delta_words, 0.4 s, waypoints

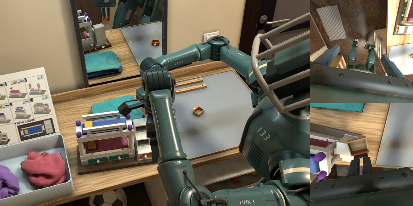R -27 1026 1145, 0 100 0, 81 0 59, 10. L -3 771 729, 0 100 0, 9 0 100, 110. Base. Camera 1205, -1 65 76, 100 1 0

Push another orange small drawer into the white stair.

R left 21 down 1 near 75 cw 17 close 10 L right 0 B500500500
